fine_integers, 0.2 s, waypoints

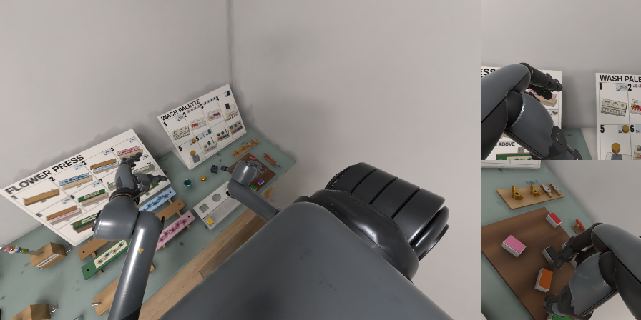R 412 -346 852, 1 1 -100, 41 -91 0, 22, tips 17 20 124, 26 73 125, 6 44 75, -13 40 67. L 549 -8 1073, 42 -64 -65, -91 -29 -30, 96, tips 17 13 122, 29 -106 123, 6 -107 125, -18 -107 121. Base. Camera 109 -48 1535, 47 -38 -79, -62 -78 0
41212,-34603,85164,-30652,-6606,-241,2208,1682,1974,12378,2590,7298,12464,560,4366,7498,-1309,4008,6665,54886,-813,107295,20284,-17058,11755,9600,1684,1263,12196,2906,-10595,12350,560,-10687,12460,-1799,-10704,12098,0,0,0

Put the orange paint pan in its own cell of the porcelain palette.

41262,-35192,84702,-30756,-6196,-202,2234,1647,1923,12381,2599,7294,12471,560,4367,7509,-1322,4034,6588,54823,-767,107307,20278,-17057,11764,9600,1683,1261,12197,2906,-10594,12350,560,-10686,12460,-1799,-10704,12098,-1,-1,2
